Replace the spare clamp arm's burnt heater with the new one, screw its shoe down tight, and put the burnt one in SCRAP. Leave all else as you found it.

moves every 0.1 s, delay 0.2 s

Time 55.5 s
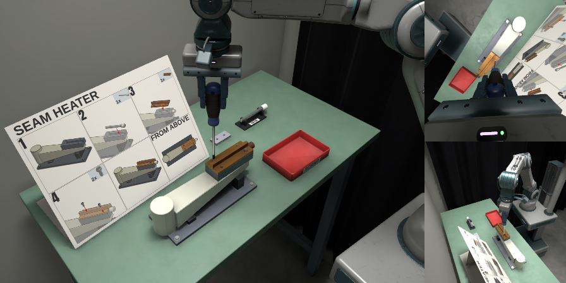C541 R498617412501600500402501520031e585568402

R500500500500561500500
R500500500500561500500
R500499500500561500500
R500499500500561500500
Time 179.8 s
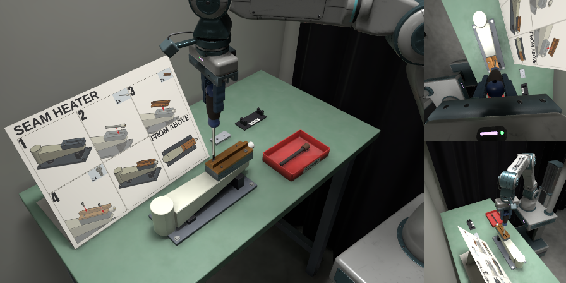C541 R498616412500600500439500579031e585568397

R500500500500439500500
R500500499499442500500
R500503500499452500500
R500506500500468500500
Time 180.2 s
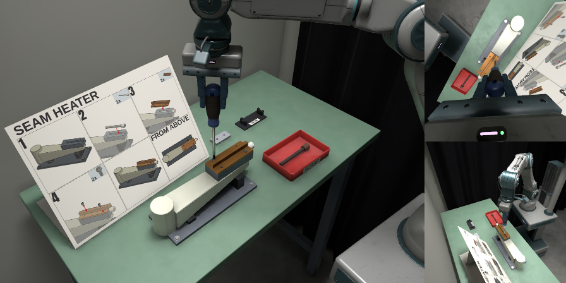C541 R498616412501600500400501502031e585568400

R501505499500505500500
R501505500499541500500
R500504501499558499500
R500504500499561499500
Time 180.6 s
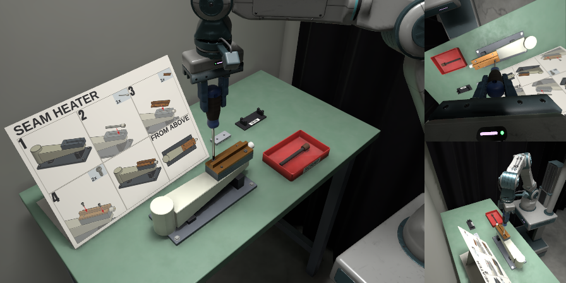C541 R498617412500600501407500463031e586568402

R500504500500562499500
R500504499500563499500
R500504500499562499500
R500504500499562499500
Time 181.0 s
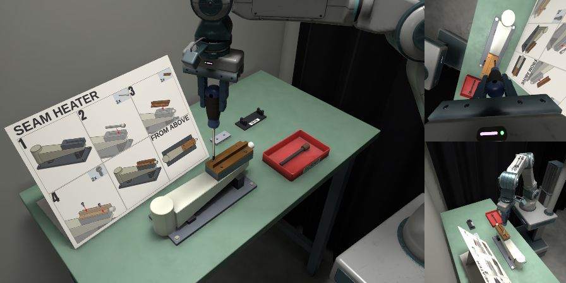C541 R498617412500600500411500546031e585567398

R500504499499562500500
R499504499500562500500
R499504499500562499500
R499504499499562500500
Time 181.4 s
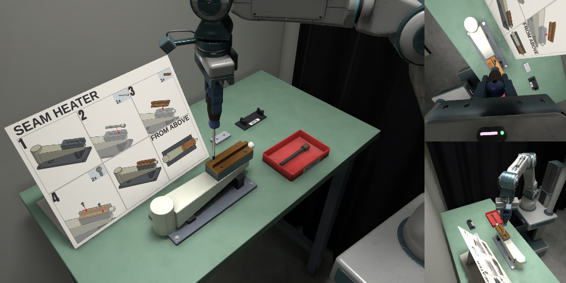C541 R499617412499600500481500598031e585567395

R500504499499563500500
R500504499499563500500
R499504500499562500500
R499504500499562500500
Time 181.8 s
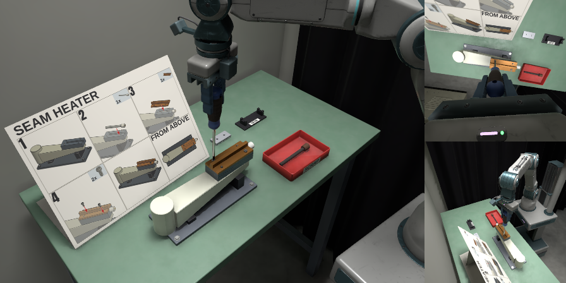C541 R499617412499600500565500576031e584567391

R499504500500562500500
R499504500500562500500
R499504500500562500500
R499504500500562500500
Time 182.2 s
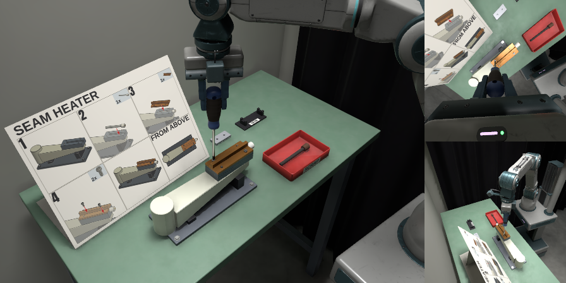C541 R499617412500600500600500497031e583567389

R499504500500562500500
R499504500500558500500
R499504500500538500500
hold
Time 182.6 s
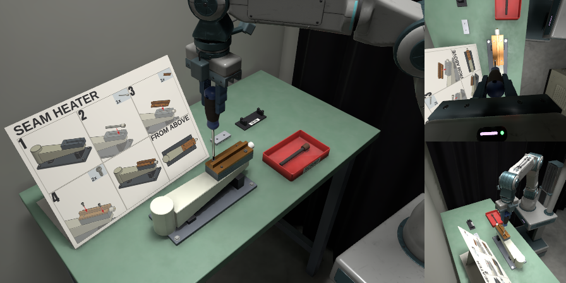C541 R499617411500600501561501421031e582567386

hold
R500504500500501500500
hold
R499503500500503500500
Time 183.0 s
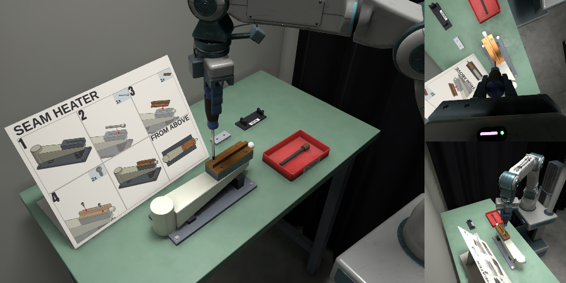C541 R498617411500600501532501405031e582567385

R499500500500513499500
R499497500500518499500
R500496500500493500500
R501497500500460500500
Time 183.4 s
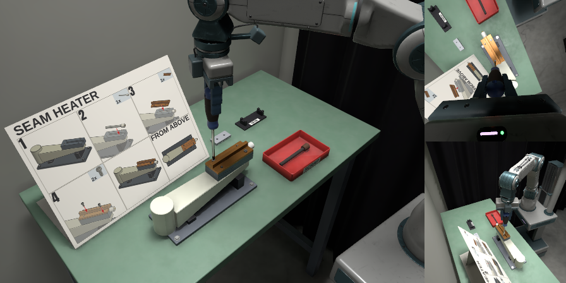C541 R498617411500600501524501403031e581567384

R500499500500443500500
R500499499499440500500
R501499500499439500500
R501500501499439500500
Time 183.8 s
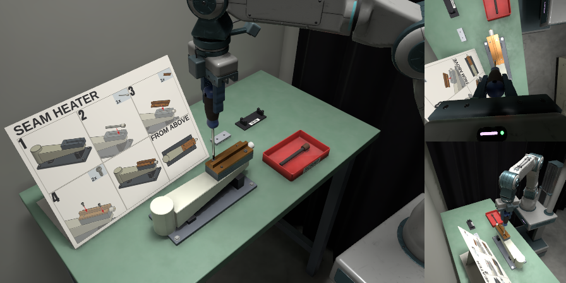C541 R498617411500600501562501421031e582567386

R500500500500439500500
R500500500500439500500
R501500500500439500500
R501500501500439500500
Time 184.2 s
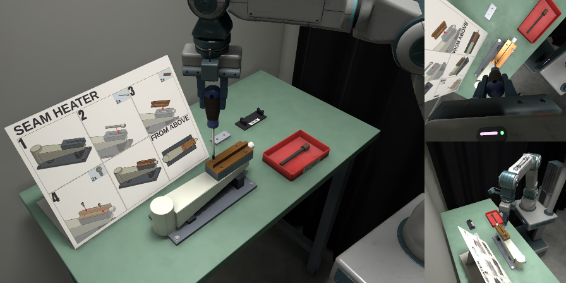C541 R499617412500600500600500498031e583567389

R500500500500439500500
R500500500500439500500
R501500500500439500500
R501499501500439500500
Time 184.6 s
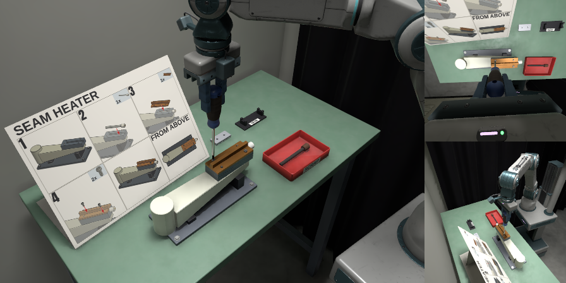C541 R499617412500600500564500577031e584567392

R500499500500439500500
R500500500500440499500
R500500500500440499500
R500499501500439500500
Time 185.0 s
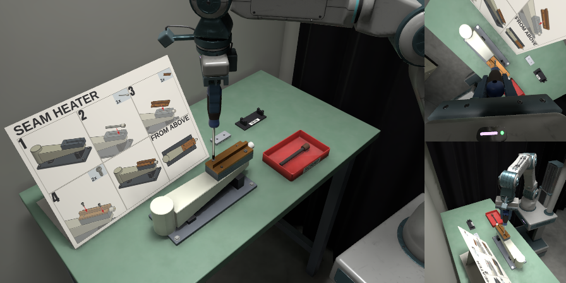C541 R498616412500600500480500598031e585567395

R500499501500439500500
R501500500500439500500
R500500500499439500500
R500501500499441500500
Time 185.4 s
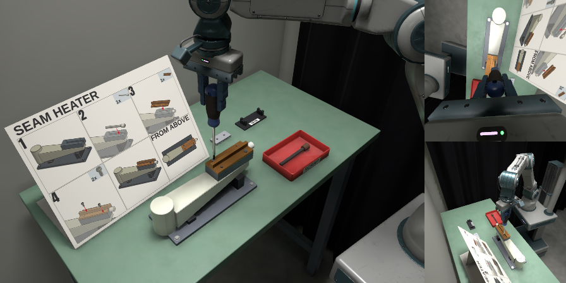C541 R498616412501600500411501546031e585568398

R500504501500451500500
R500506500500468500500
R501505500500505500500
R500505500500541500500
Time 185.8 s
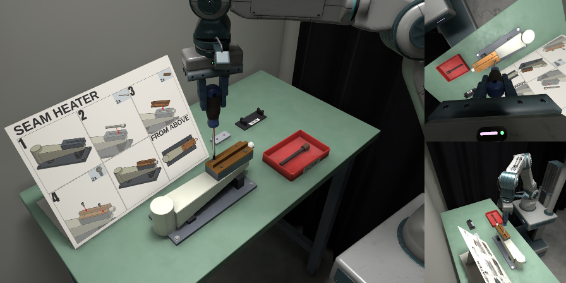C541 R498617412501600500406501466031e585569402

R500504500500558499500
R500504500500562499500
R500504500499562499500
R500504500499562500500
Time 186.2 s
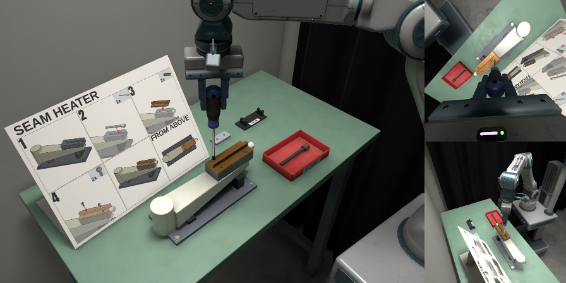C541 R498617412500600500400500504031e585568400

R500504499500562499500
R500504499500563499500
R500504499499563500500
R500504500499562500500
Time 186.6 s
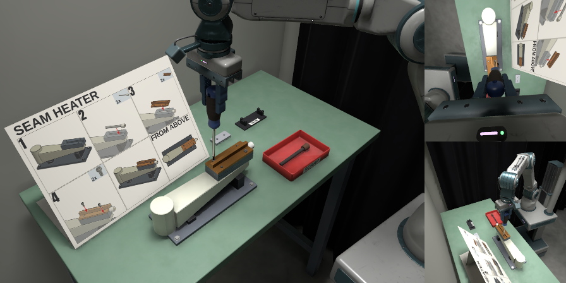C541 R499617412500600500440500580031e585567396

R499504499499562500500
R499503499499563499500
R499503499499563500500
R500503499499561500500
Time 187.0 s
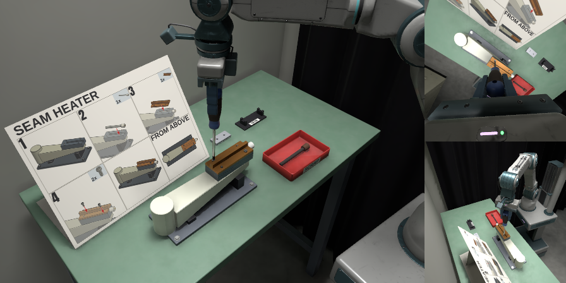C541 R499617412500600500525500597031e584567393

R500503499500547500500
R499503500499532500500
R499503500499525500500
R500500500500494500500
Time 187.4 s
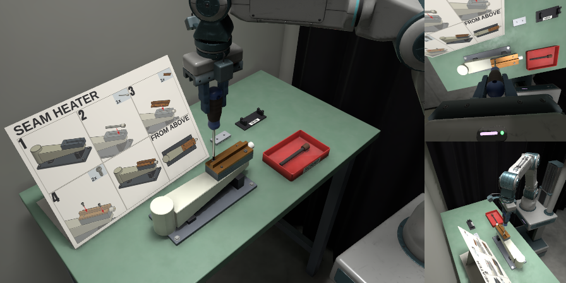C541 R499617412500600501586500551031e584567390

hold
hold
hold
hold
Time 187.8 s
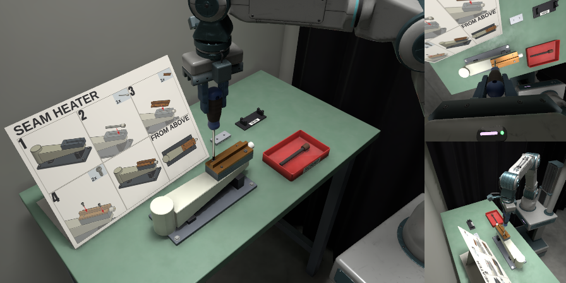C541 R499617412500600501588500548031e584567390

R500496499501500500504
R501492500
R504487505501499501500
R508486513502498502500
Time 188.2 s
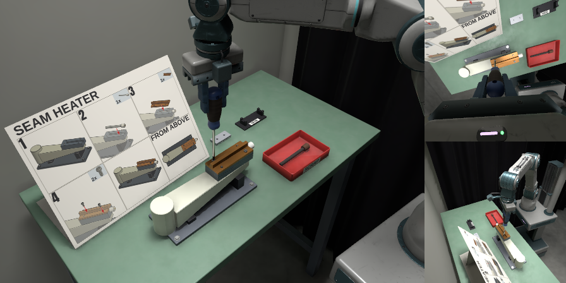C541 R499617412500600501588500548031e584567390

R514488526503497503500
R521492537504497503500
R526496546505496504500
R527498549505496504500
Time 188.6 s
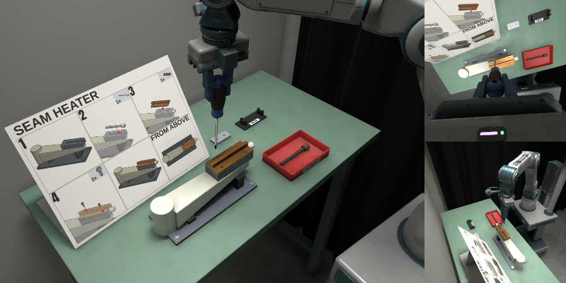C541 R502612417497600504586501551031e587565390

R526499549505496503500
R525500548505496503500
R525502548505496503500
R524505549505497503500
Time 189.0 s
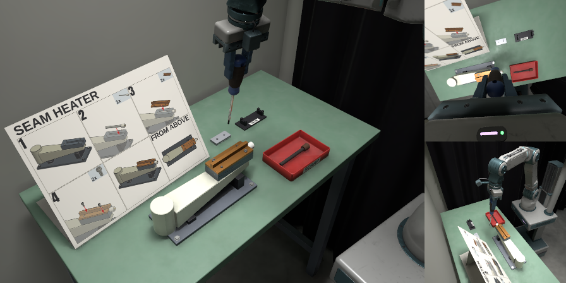C541 R513611437491599510583502555031e596562393

R522511550503498502500
R521515550502499502500
R521517550502499502500
R521516550503499501500
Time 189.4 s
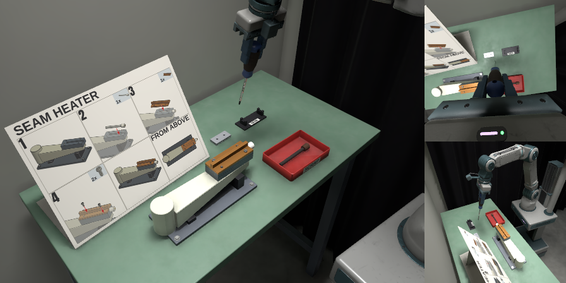C541 R523613458487598516580501559031e601561396

R521515550503499501500
R520515550503498501500
R521515550502498501500
R520516549502499501500
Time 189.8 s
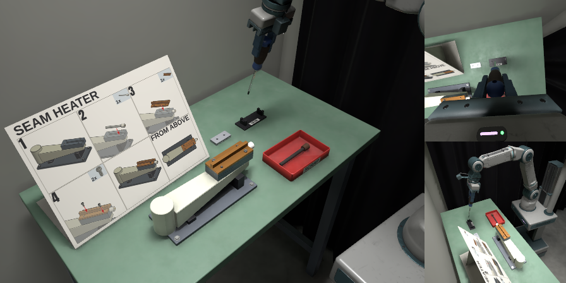C541 R532620479484597519579501561031e600563404

R520516549502499502500
R520516549503499502500
R520517547503499501500
R518520543502499501500
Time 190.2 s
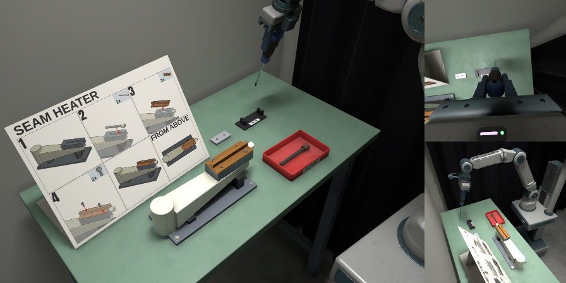C541 R540627500482596521578501563031e599568415

R514526533502499501500
R510531522
R508529508
R509525497500499500500
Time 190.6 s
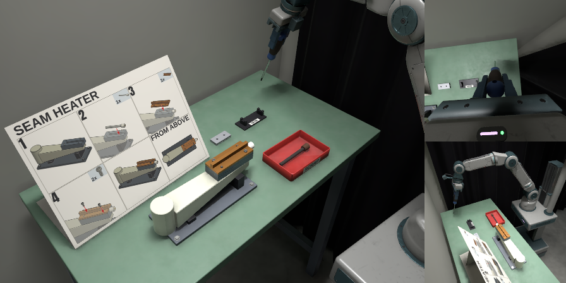C541 R548636518480595523577500564031e599574426

R514522485499499499500
R520522477498500498500
R525530471495501496500
R527539469492500494500
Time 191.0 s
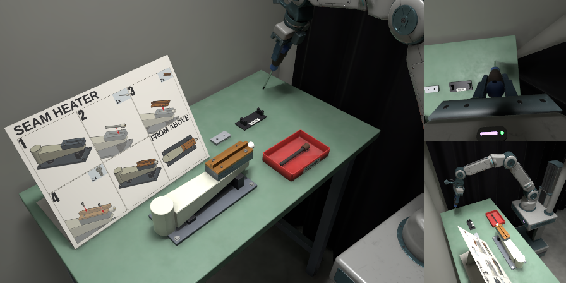C541 R552647518479595524576500565032e601573426

R523544473492500493500
R519545477493500494500
R516543479495500496500
R512541483496500496500
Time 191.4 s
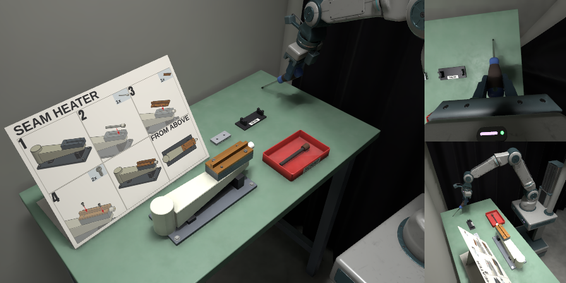C541 R562659507483596520576500565031e605569421

R508534489496500497500
R506526493
R504517497497500498500
R502510498
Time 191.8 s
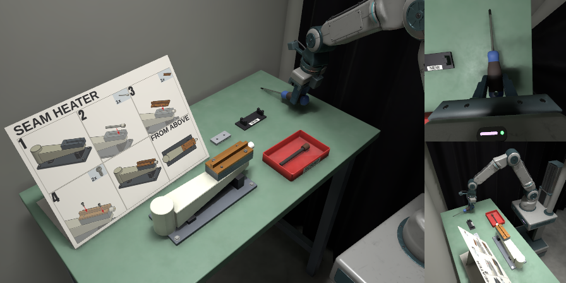C541 R567676500487598516576500565032e604571423

R501505499
R501503500499500499516
R501501500
hold
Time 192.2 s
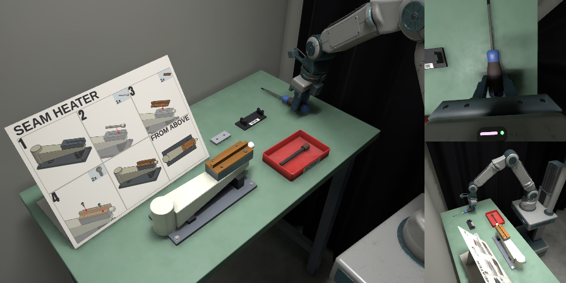C541 R568681499487598515576500565031e604572425

hold
hold
hold
R500495500
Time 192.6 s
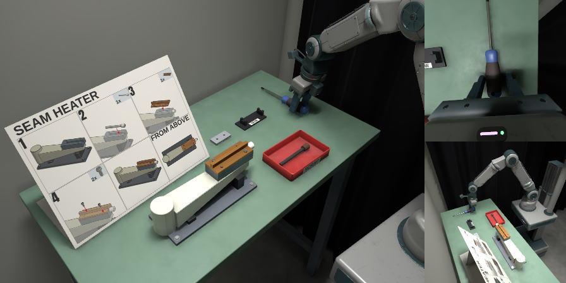C541 R568681499488598514576500565048e603572425

R500489501
R500481501
R500474501
R499469497499500499500
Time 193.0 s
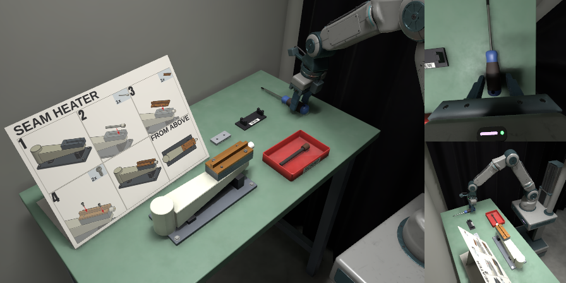C541 R568678499488598514576500565048e604572424

R499467491498500498500
R497466480497500498500
R496465469496500497500
R494465463495500496500
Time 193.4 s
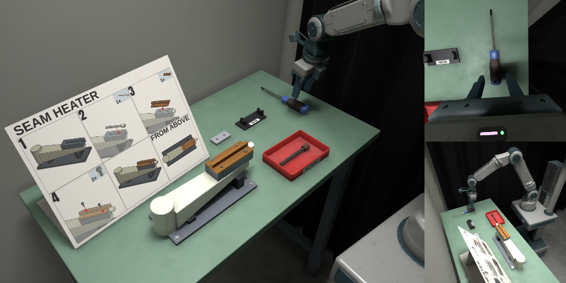C541 R568665497490599512576500564048e606568419

R493466461494500495500
R493468462494500495500
R493471464495500496500
R495479473496500497500
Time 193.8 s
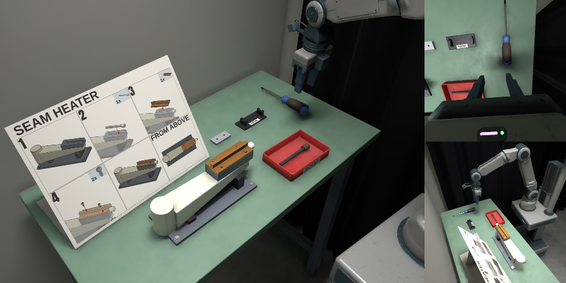C541 R565650482496600505576500564048e608562408

R498487483497500498500
R499494492
hold
hold
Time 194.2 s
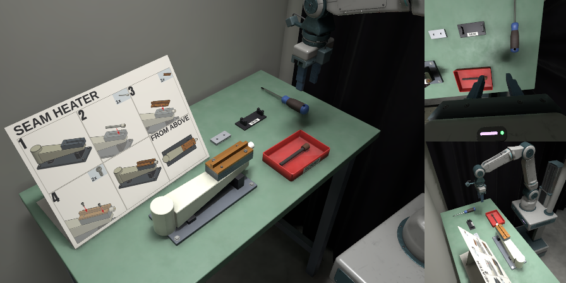C541 R564642471499600501577500564048e610560401

hold
hold
hold
hold
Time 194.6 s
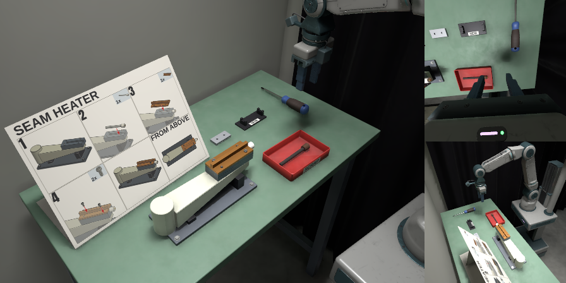C541 R563642471499600500577500564048e610560400

hold
hold
hold
hold
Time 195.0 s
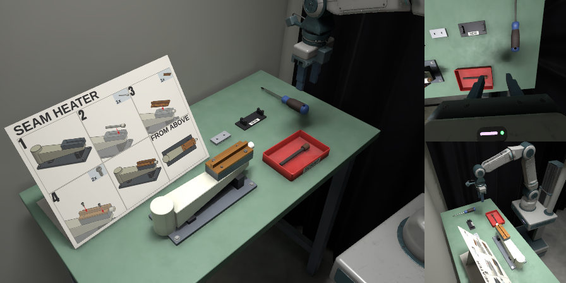C541 R563642471499600500577500564048e610560400

hold
hold
hold
hold
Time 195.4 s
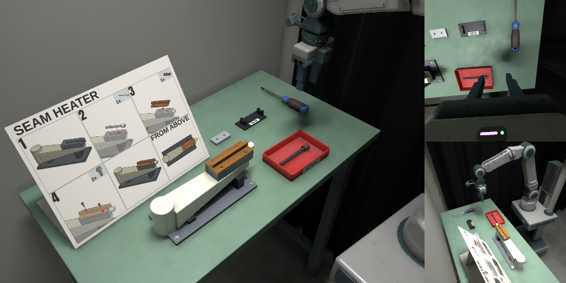C541 R563642471499600500577500564048e610560400

done
